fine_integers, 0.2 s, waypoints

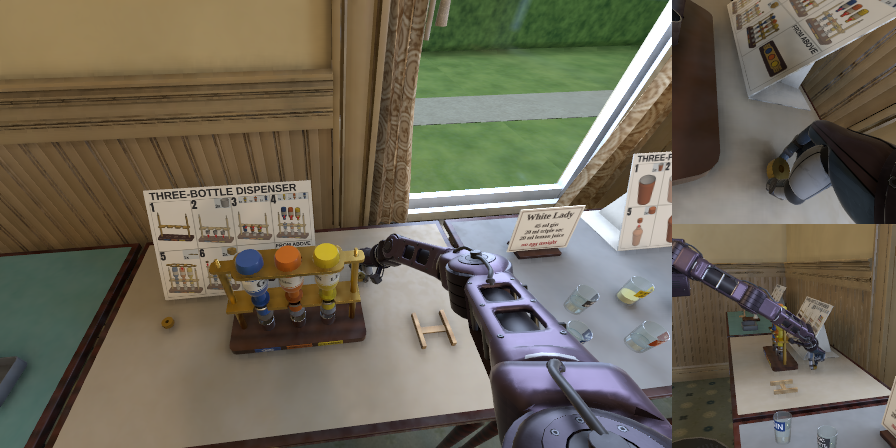R 581 -299 15, 0 0 -100, 90 43 0, 12, tips 13 21 104, 13 56 105, 5 36 58, -8 34 52, -17 33 47. Base. Head -23 43. Camera 128 -35 709, 67 -28 -68, -39 -92 0
58067,-29946,1526,-16808,-26532,-7,1229,1302,2117,10428,1342,5563,10497,516,3648,5783,-823,3376,5167,-1716,3281,4678,0,0,0,-3977,7517

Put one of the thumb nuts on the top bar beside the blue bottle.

58111,-29947,2825,-16809,-26536,-5,0,1368,3163,10190,1442,4627,10280,515,3649,5531,-830,3383,5071,-1693,3272,4597,-25,-9,-5,-3971,7517
